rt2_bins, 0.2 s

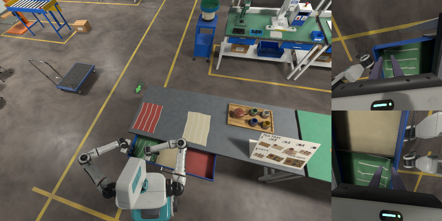R 348 3 799, 2 5 -100, -94 33 0, 33. L 421 213 800, -1 -5 -100, 94 -33 1, 30. Base. Camera -20 -254 2284, 52 6 -85, -2 -100 -8

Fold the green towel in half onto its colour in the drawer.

0 128 128 128 128 128 128 184 132 125 127 130 129 119 186 128 128 128
